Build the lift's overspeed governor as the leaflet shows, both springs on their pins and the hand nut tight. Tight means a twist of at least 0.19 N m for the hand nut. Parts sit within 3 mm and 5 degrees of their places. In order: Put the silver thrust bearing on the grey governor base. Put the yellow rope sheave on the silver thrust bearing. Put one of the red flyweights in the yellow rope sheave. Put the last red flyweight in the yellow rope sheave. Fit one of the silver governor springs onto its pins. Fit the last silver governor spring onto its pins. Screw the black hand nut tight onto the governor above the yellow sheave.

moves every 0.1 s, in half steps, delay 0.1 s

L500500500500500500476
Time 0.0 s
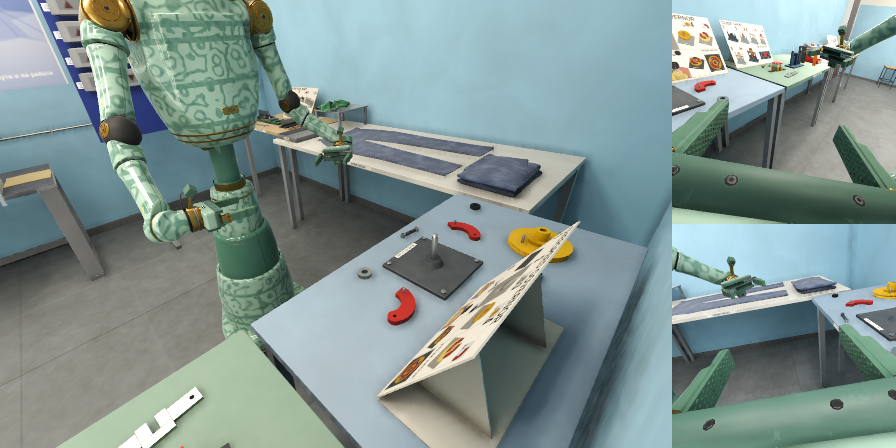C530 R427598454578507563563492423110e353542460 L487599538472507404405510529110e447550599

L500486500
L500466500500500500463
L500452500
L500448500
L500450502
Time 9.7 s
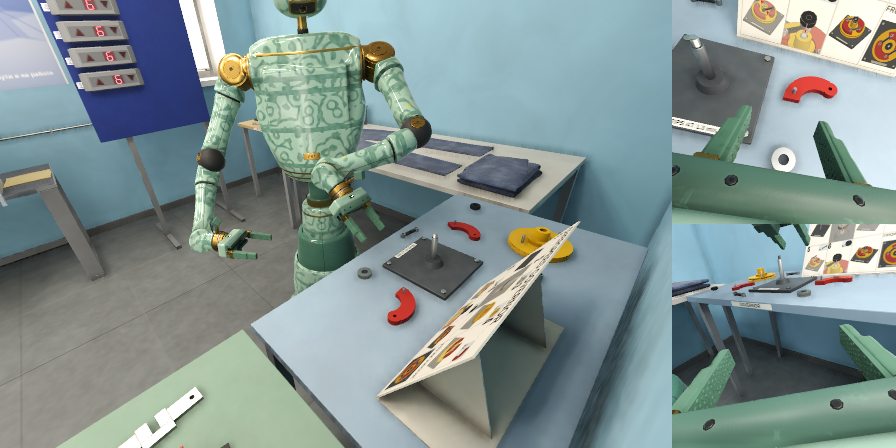C530 R433638458598508482483492402110e382583519 L517613428555563445429500430066e554561480

L500606502
L500582502e468518507
L500556502e475510504
L500528500
L500510502
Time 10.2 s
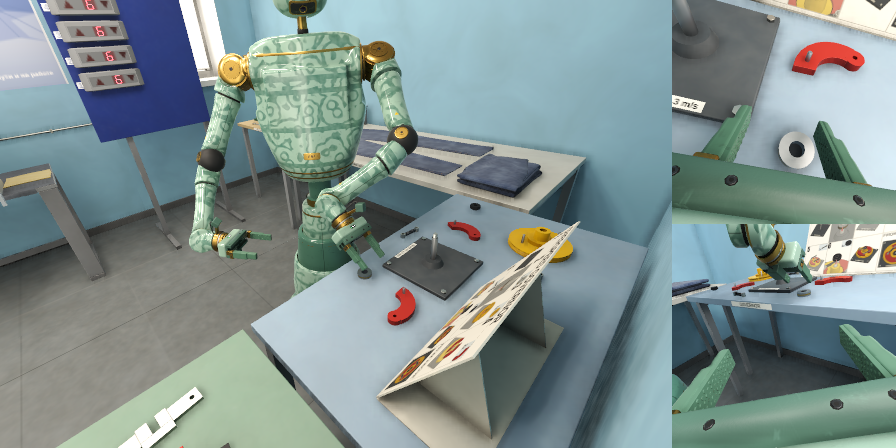C530 R433638458598508482483492402110e382583519 L517638428555563444429500430066e545566483

hold
hold
L485500493
L470502489
L468512488
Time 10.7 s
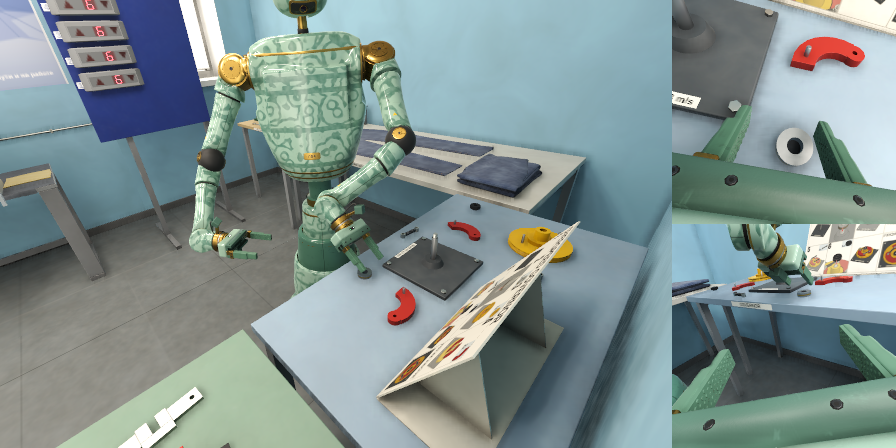C530 R433638458598508482483492402110e382583519 L515639427554563444428500430066e544567483

L477522492
L489528496
L496524499
L500514500
hold
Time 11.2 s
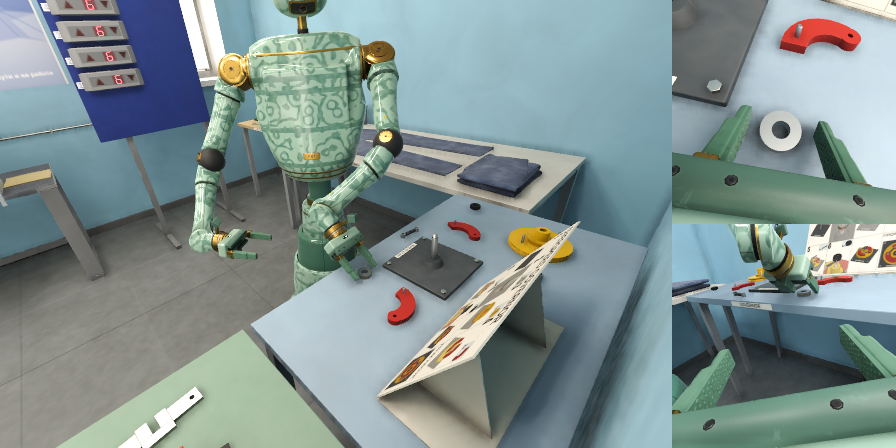C530 R433638458598508482483492402110e382583519 L511644426554563445428500430066e535569484

hold
L502498502500500500460
L502498500498500500460
L500500500500500500460
L500500502500500500460
hold
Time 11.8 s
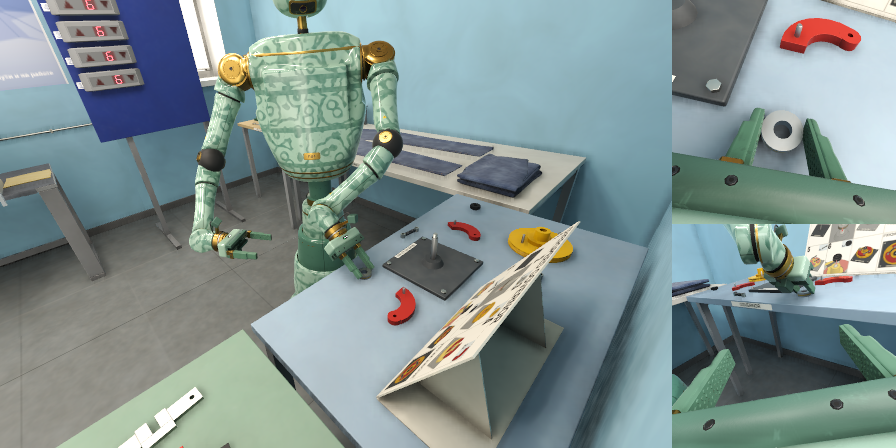C530 R433638458598507482483492402110e382583519 L511645426554563444428500430041e534569484

hold
L500500500
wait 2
L504478501
L514456502
L546442506
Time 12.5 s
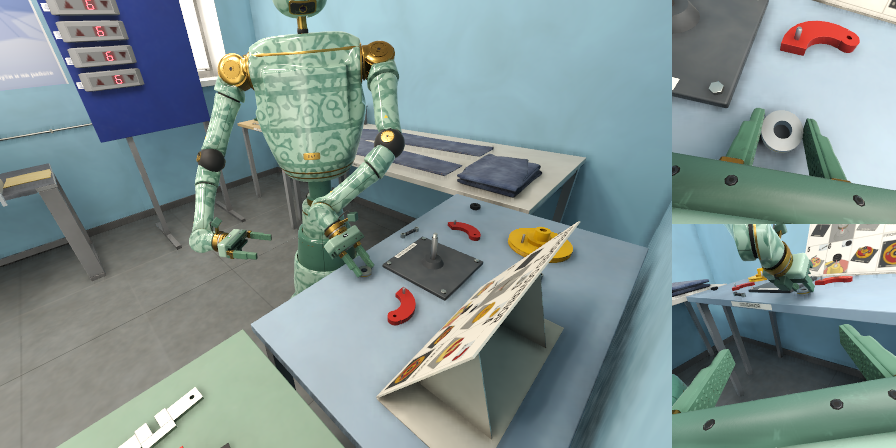C530 R433639458598507482483492402110e382583519 L511643426554563444428500430041e536569483

L579442512e601470491
L601442515
L607444517
L609444515
L609442515
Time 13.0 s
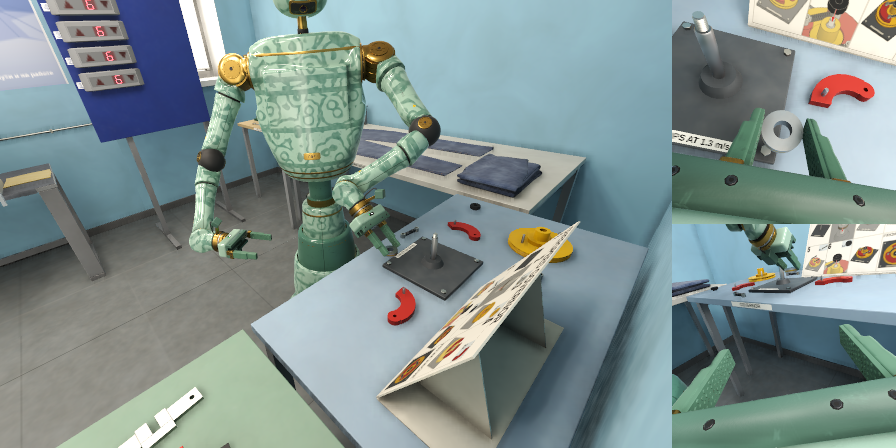C530 R433638458598507482483492402110e382583519 L533627430554563444428500431041e561561483

L609442517
L609444517e593440535
L605446516
L593454514
L567478512
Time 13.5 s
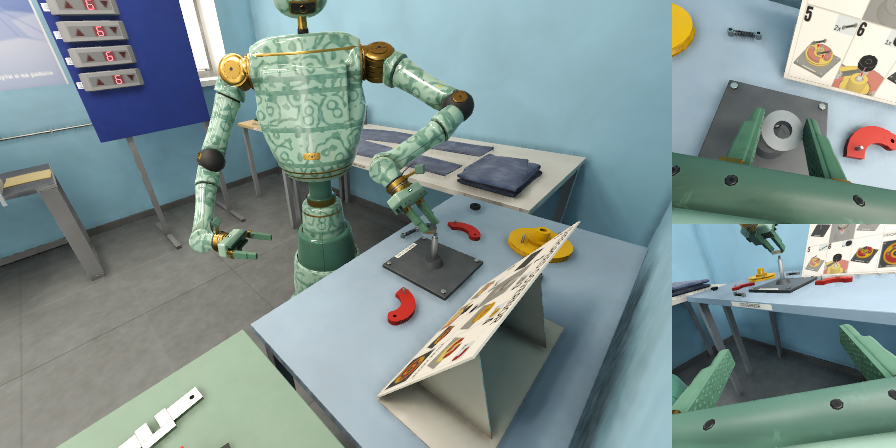C530 R433638458598507482483492402110e382583519 L561613435554563444428500431041e587547493

L539504507
L518510503
hold
hold
hold
L490502496
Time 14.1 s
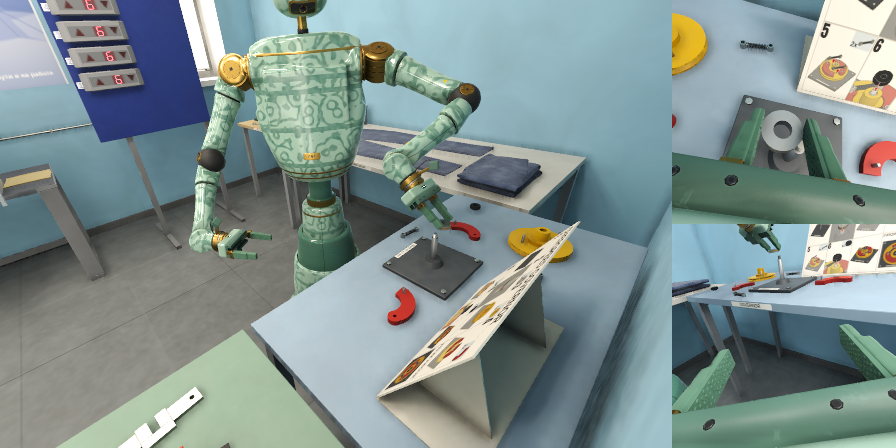C530 R433638458598507482483492402110e382583519 L568613436554563444428500430041e593543498

L482506489
L476508486502500502500
L478508488
L483512491
L489518494
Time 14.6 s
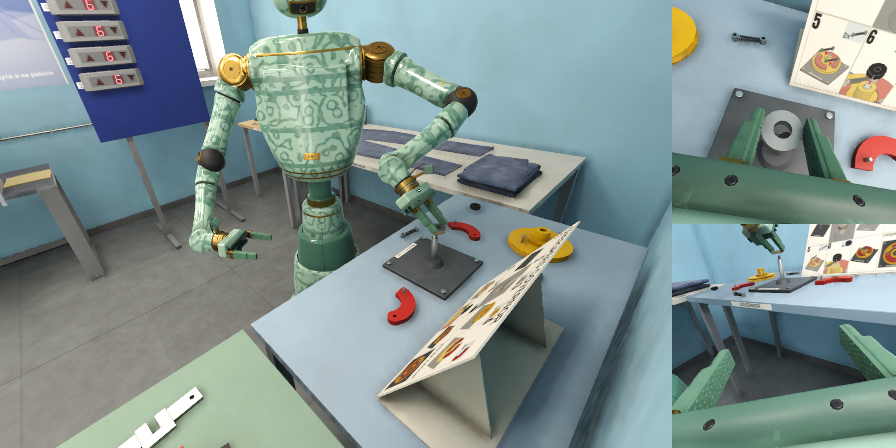C530 R433639458598508482483492402110e382583519 L563615433554564445428500430041e590545495

L494520497
L498520500
L500522502
L500528502
L500542502
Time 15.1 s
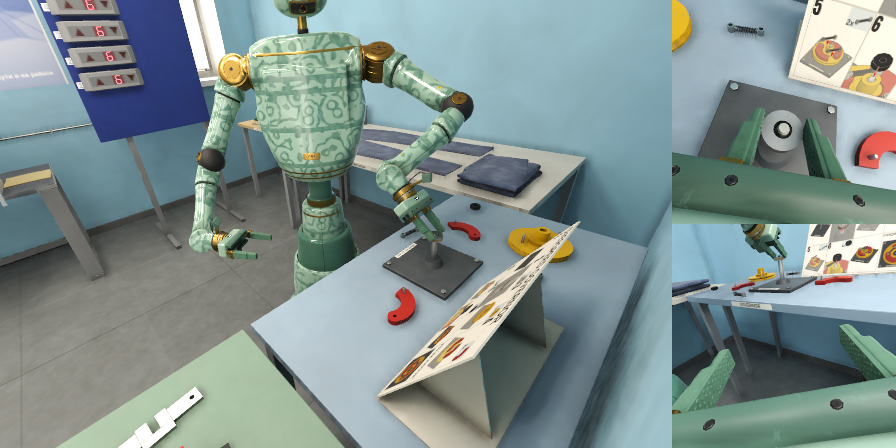C530 R433638458598508482483492402110e382583519 L562620432554564445428500430041e587548493

L500556502
L500560502e475524492
L500554502
L500540502
L500528502
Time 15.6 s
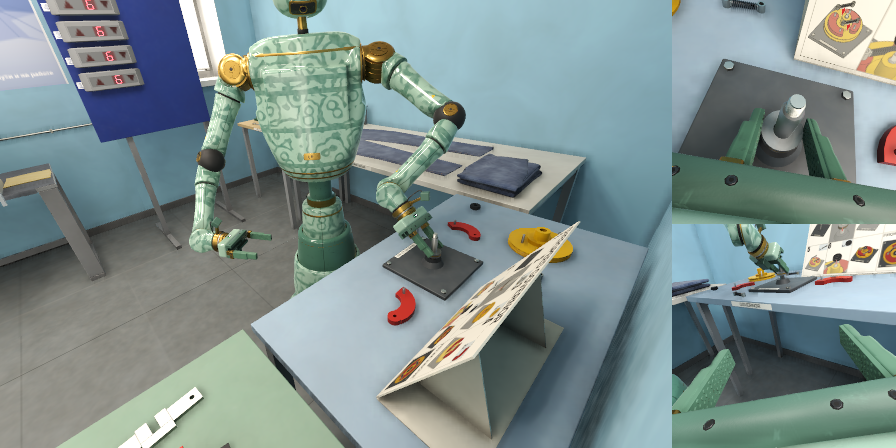C530 R433639458598508482483492402110e382583519 L562634432554563444428500430041e582554492

L500514502
hold
hold
L500500502500500500517
hold
hold
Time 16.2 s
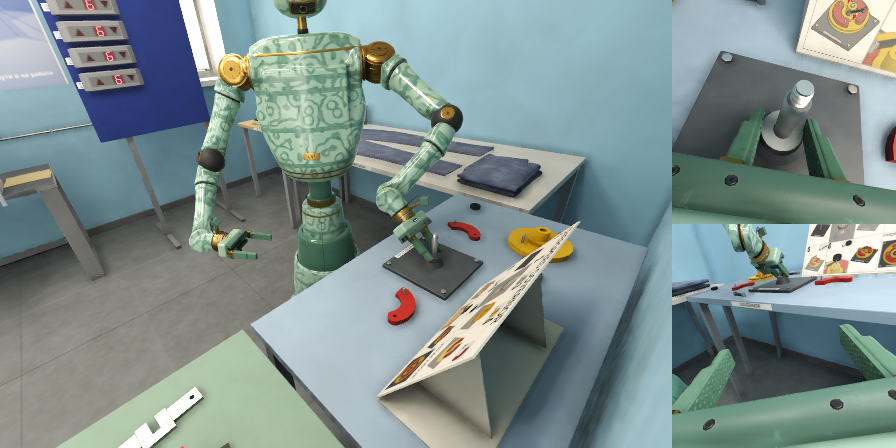C530 R433639458598508482483492402110e382583519 L562638432554564444428500430052e580556492

hold
L500496502
L490484510
L480470523
L474460534
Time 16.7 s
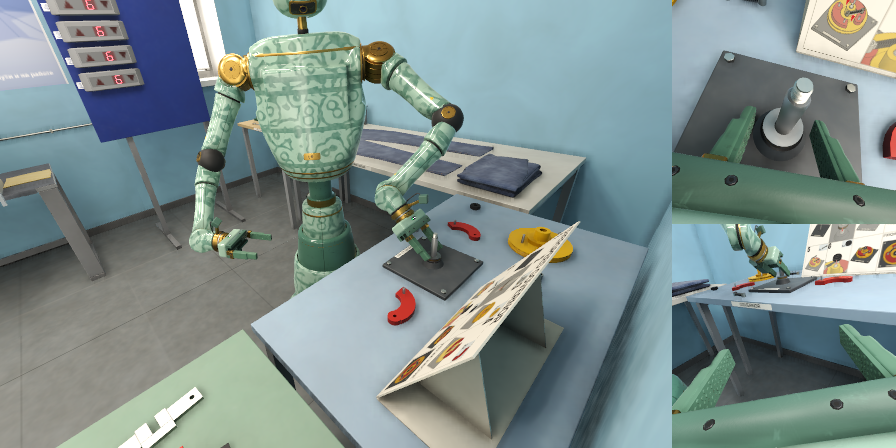C530 R433638458598507482483492402110e382583519 L561636434554564444428500430058e580556492

L480458543500500500505
L519466554498500498500
L560476563
L593484563
L606486553498500498500e565450556
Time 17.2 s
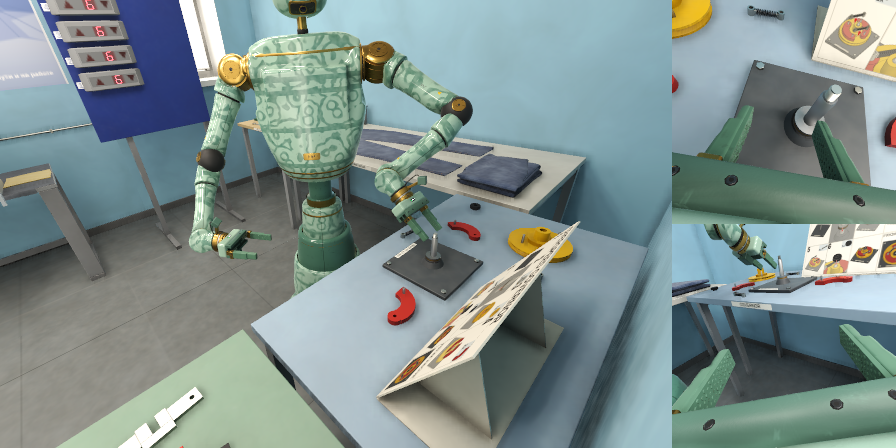C530 R433638458598507482483492402110e382583519 L566627447554563444428499431063e589552499

L611488538e558446553
L615488526498500498500e550446553
L617490516498498498500
L618488510498498498504
L619488502498500498500
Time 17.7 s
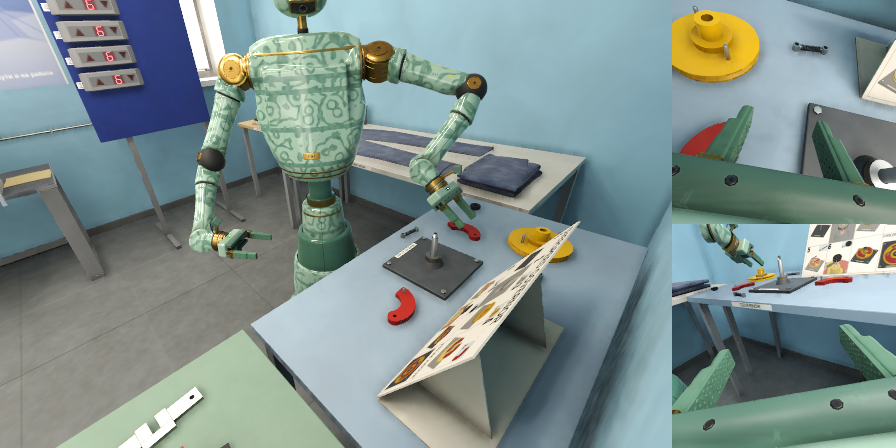C530 R433638458598507482483492402110e382582519 L592625455555561443428500430063e604539514

L618488498498500498497
L617490492498500498500
L616490486
L615490479496500499500
L614490475
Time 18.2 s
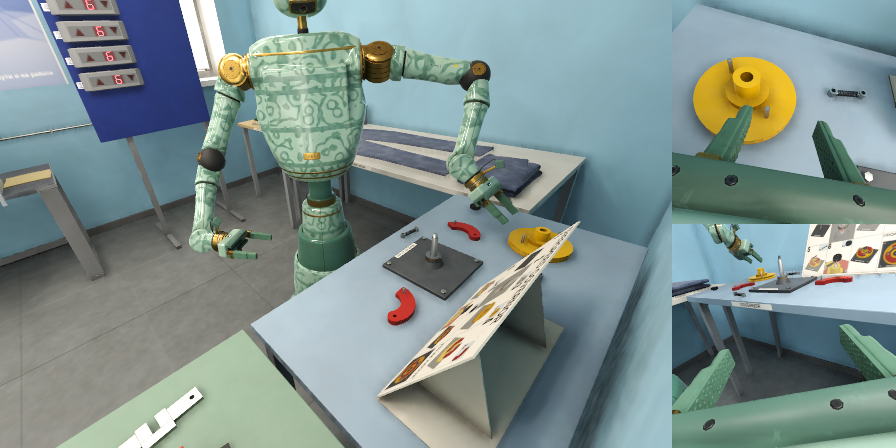C530 R433638458598507482483492402110e382583519 L626622453556559442428500430064e609530524

L608494476498500498500
L595500478
L561514486
L528526493e488520474
L507520497498500500500
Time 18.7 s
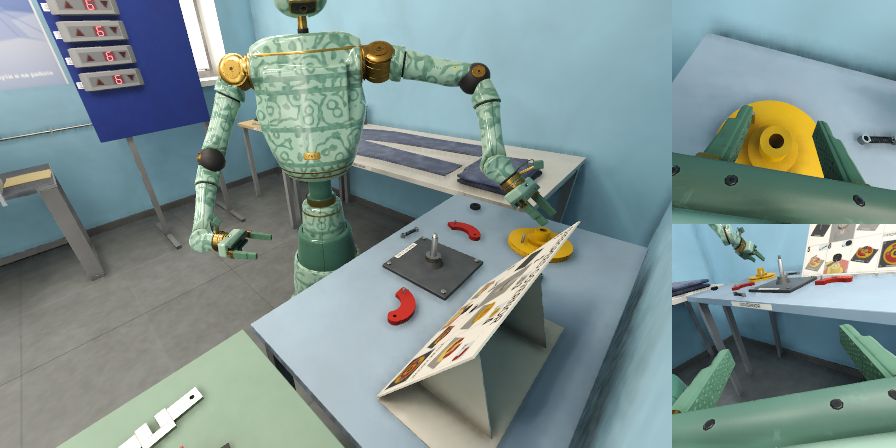C530 R433638458598508482483492402110e382583519 L649623449557558442428500430064e608532522

L500506498
hold
hold
L498520500
L496538499
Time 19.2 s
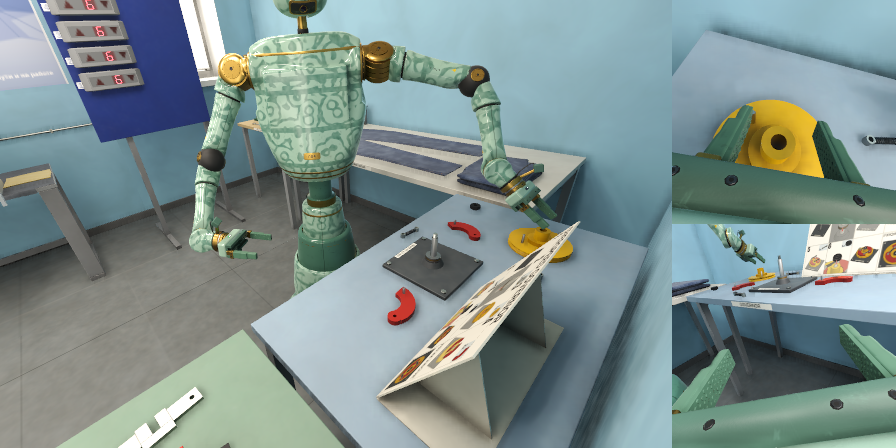C530 R433638458598508482483492402110e382583519 L650626448557557441428500430064e607534520

L498542502
L498538502
L498532502
L498526500
L500516502
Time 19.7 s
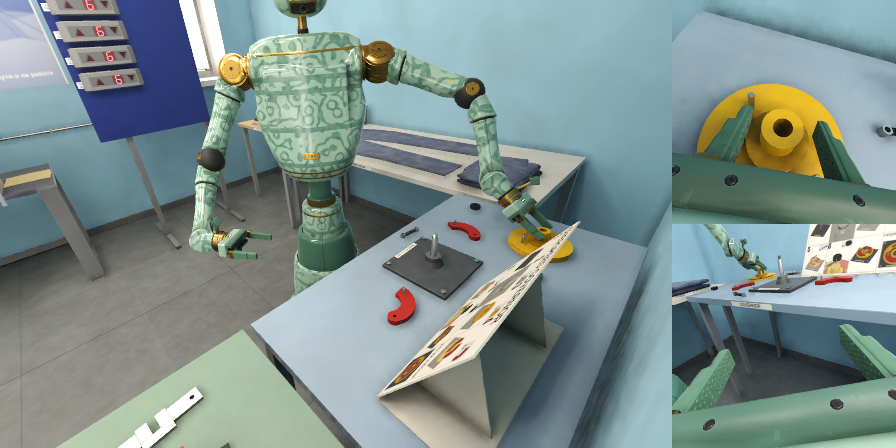C530 R433638458598508482483492402110e382583519 L649636448557557441428500430064e603542515

hold
hold
L500498500500500500460
L500498500500500500460
L500498500500500500460
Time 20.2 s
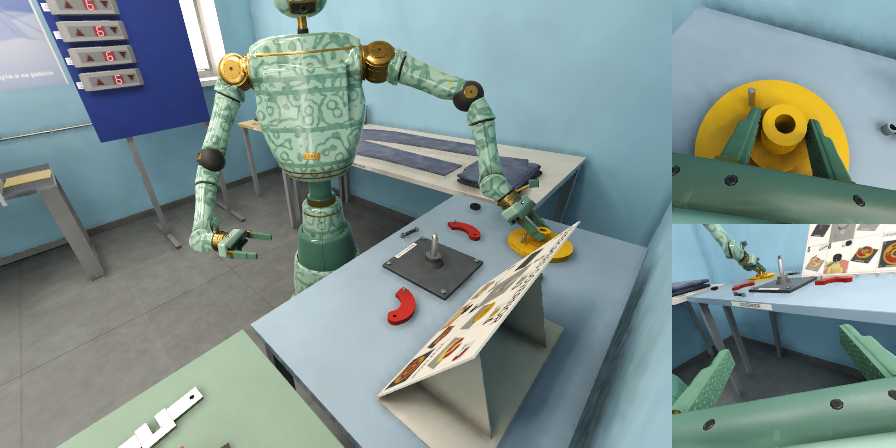C530 R433638458598508482483492402110e382583519 L649637448557557441428499430039e602544515

L498500500500500498490
L498498500500500498490
L500500500502500498490
hold
hold
L498498500500502498500
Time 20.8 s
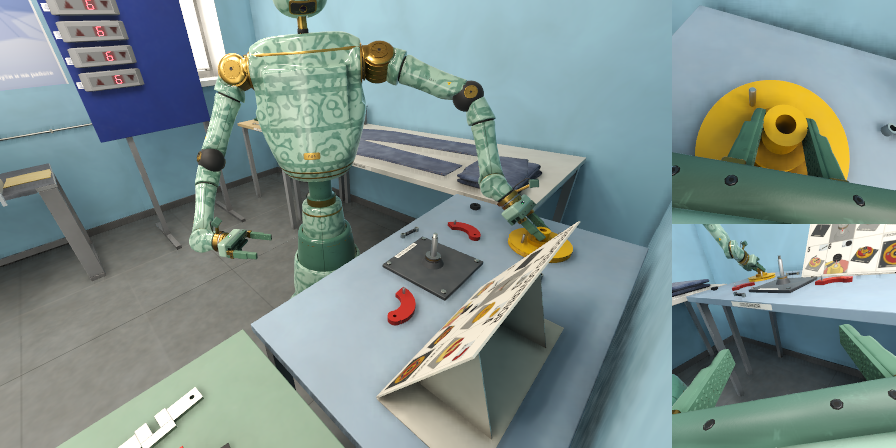C530 R433638458598507482483492402110e382583519 L649637448557558441429499430039e602544515

hold
hold
hold
L496476501502500498500
L485454504502498498500
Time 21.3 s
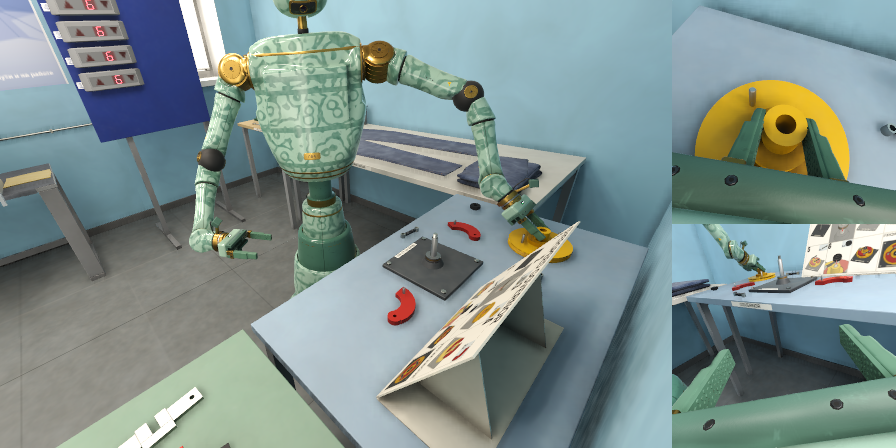C530 R433638458598508482483492402110e382583519 L649637448557557441429499430039e602544515

L458436509498488498500
L424434517494478497500
L397436523494474497500
L399442521494476497500
L402448517494476497500e496494485
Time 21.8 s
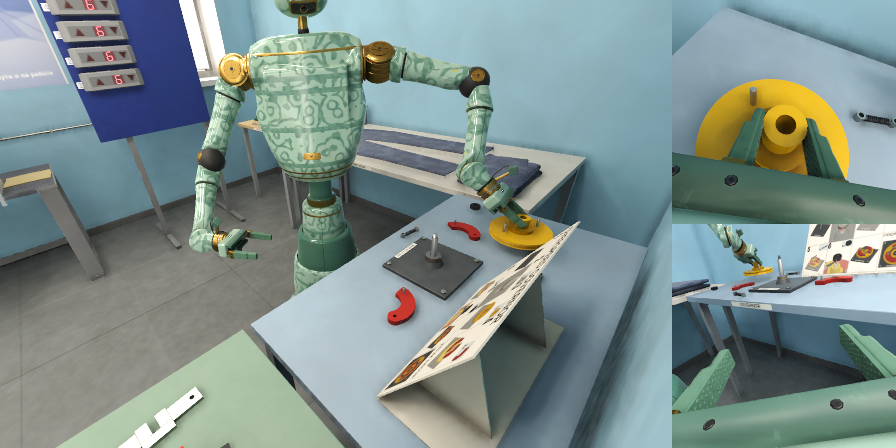C530 R433638458598508482483492402110e382583519 L632625453566559453441501419039e607534519

L402452517496476497500e492504478
L398450517496476497500e486512473
L397452521494474497500e483518469
L397452519494474497500
L397452519496476497500
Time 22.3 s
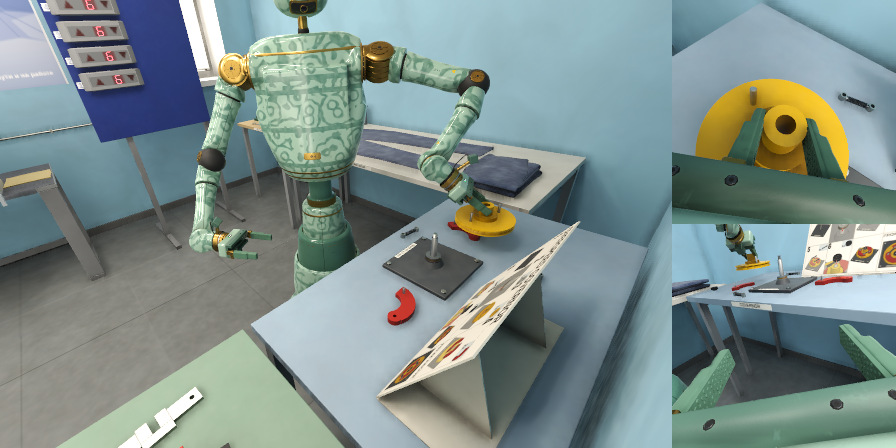C530 R433638458598508482483492402110e382583519 L608617458575559469460502408039e605535514

L395452518494476497500
L395454520494476497500
L395456518496476497500e448512428
L400458515496478499500e436474402
L419462508494484499500e438450404
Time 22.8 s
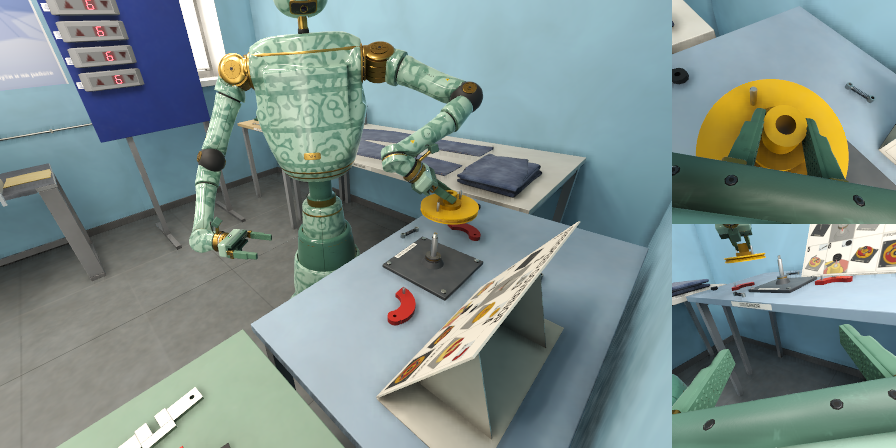C530 R433638458598508482483492402110e382583519 L579607465581558490486502401038e595542500

L446468507494488497500e448452428
L473478505e468470460
L489486502498498498500e485484481
Le493490491
L498490500
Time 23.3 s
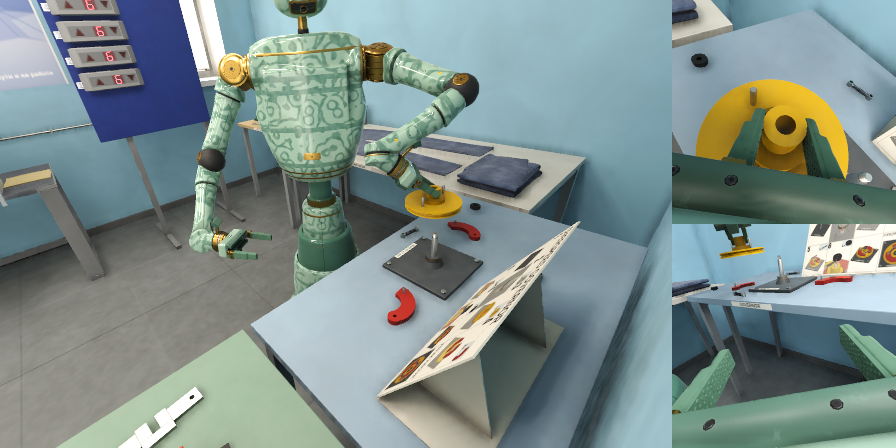C530 R433639458598508482483492402110e382583519 L570603467581558495493500400039e586535486

hold
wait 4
L496490501
hold
hold
L498490502
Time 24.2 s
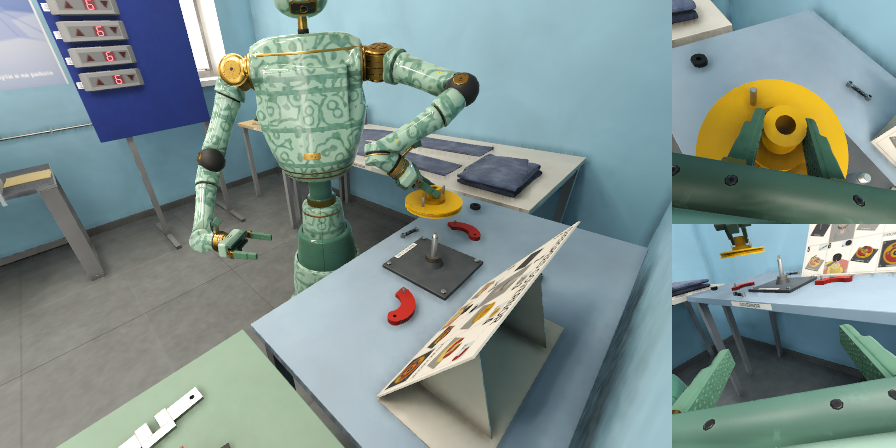C530 R433639458598508482483492402110e382583519 L570603466581558494493500400038e586535485

L495490491e488490488
L491492472e479490480
L485494449498498498500e470490473
L479494431e459492467
L479494421498498500500e460498471
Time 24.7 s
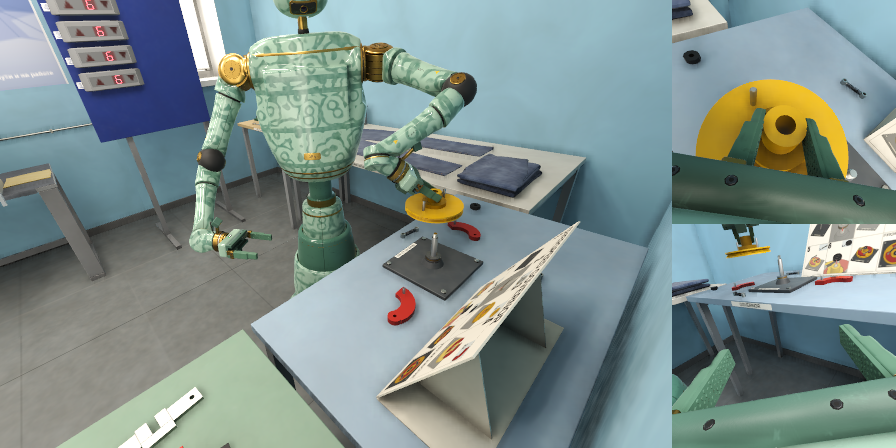C530 R433639458598508482483492402110e382583519 L569604459581558496495500400038e583534483

L479494421e460508475
L479494423e461514479
L479494423498500498500e455516478
L483494434498498498500e459516481
L486498453e466514486
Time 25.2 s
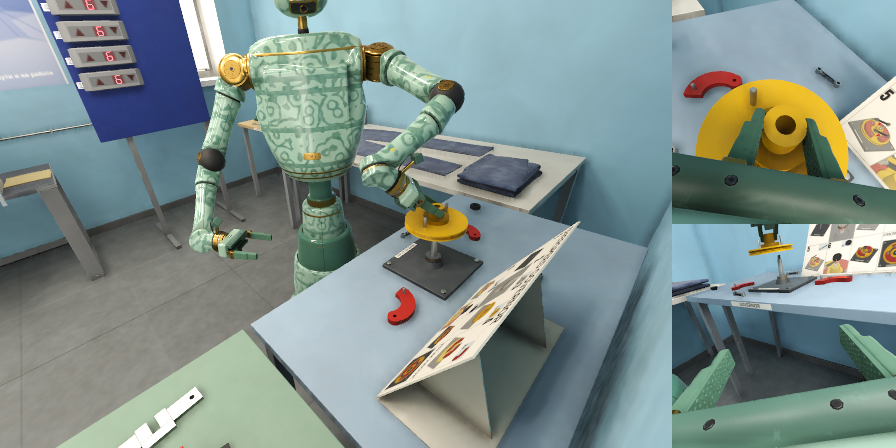C530 R433639458598508482483492402110e382583519 L565605440581559497496500400038e573538477

L490498474e479510492
Le489502496
R499498504
hold
hold
